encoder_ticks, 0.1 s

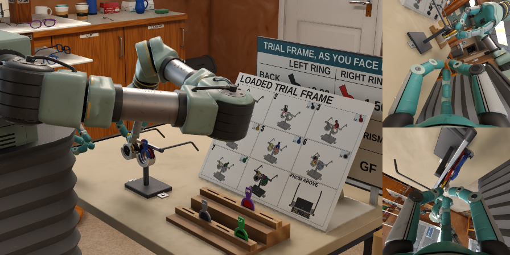R joints 77 33 -74 123 -122 89 62, 415 -11 156, 6 47 -88, -100 3 -5, 12, tips 0 -15 147, 12 7 146, -12 7 146. L joints 16 61 -43 116 -48 43 -105, 372 123 104, 15 -98 -11, 3 -10 99, 11, tips 0 14 147, 12 -7 146, -12 -7 146. Torso joints 402. Base. Camera -440 -1166 633, 64 70 -31, 74 -68 0
2928,2427,1207,3443,655,3060,2756,12,0,-15,147,12,7,146,-12,7,146,2234,2737,1556,3367,1501,2541,858,11,0,14,147,12,-7,146,-12,-7,146,402,0,0,2048

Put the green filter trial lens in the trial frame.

2931,2428,1210,3444,659,3063,2756,21,0,-22,147,19,11,146,-19,11,146,2234,2737,1556,3367,1501,2541,858,12,0,14,146,12,-7,146,-12,-7,146,402,0,0,2048
